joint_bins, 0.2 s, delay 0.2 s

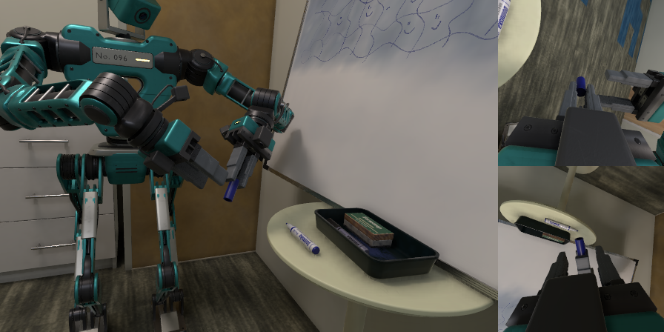R joints 63 0 -56 53 -89 68 -87, 535 141 743, -9 78 -63, -85 -38 -35, 50. L joints 37 54 -39 108 70 -58 52, 516 199 733, 49 -49 -72, 9 -79 60, 17. Torso joints 7. Camera 1036 2 891, -89 39 -23, 38 92 7

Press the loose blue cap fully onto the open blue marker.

128 128 128 128 128 128 128 136 128 128 128 128 128 128 128 0 128
